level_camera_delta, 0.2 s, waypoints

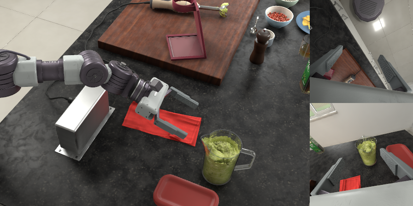R 111 843 704, 87 38 -30, -33 0 -95, 104. L -360 708 1265, 0 100 0, -36 0 93, 104. Camera 1025, 2 74 67, 100 -2 0

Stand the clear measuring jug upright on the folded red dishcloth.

R512486474494501482500 L500500500500500500500
